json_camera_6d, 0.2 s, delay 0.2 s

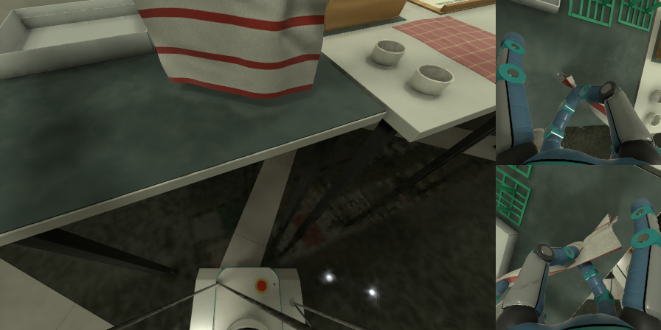R 52 -225 172, -7 13 99, 6 99 -12, 0, tips 0 -8 121, 76 0 122, 0 4 118, -75 0 121. L -142 -272 178, 6 12 99, 19 -98 11, 0, tips 0 2 119, 77 0 121, 0 -2 119, -76 0 122. Base. Head 0 56. Camera 231, 0 -56 -83
{"right": {"position": [0.052, -0.225, 0.172], "rotation": [0.996, -0.048, 0.076, 0.057, 0.991, -0.123], "gripper": 0.000, "thumb": [0.000, -0.008, 0.121], "index": [0.076, 0.000, 0.122], "middle": [0.000, 0.004, 0.118], "ring": [-0.075, 0.000, 0.121]}, "left": {"position": [-0.142, -0.272, 0.178], "rotation": [-0.980, -0.180, 0.082, 0.189, -0.976, 0.109], "gripper": 0.000, "thumb": [0.000, 0.002, 0.119], "index": [0.077, 0.000, 0.121], "middle": [0.000, -0.002, 0.119], "ring": [-0.076, 0.000, 0.122]}, "base": [0.000, 0.000, 0.000], "head": [0.001, 0.978]}

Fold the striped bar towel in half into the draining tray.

{"right": {"position": [0.056, -0.228, 0.173], "rotation": [0.993, -0.075, 0.093, 0.085, 0.990, -0.109], "gripper": 0.000, "thumb": [0.000, 0.013, 0.105], "index": [0.076, 0.000, 0.122], "middle": [0.000, -0.022, 0.095], "ring": [-0.075, 0.000, 0.122]}, "left": {"position": [-0.138, -0.269, 0.176], "rotation": [-0.987, -0.150, 0.064, 0.156, -0.983, 0.097], "gripper": 0.000, "thumb": [0.000, -0.016, 0.104], "index": [0.077, 0.000, 0.122], "middle": [0.000, 0.025, 0.094], "ring": [-0.077, 0.000, 0.121]}, "base": [0.000, 0.000, 0.000], "head": [0.001, 0.977]}
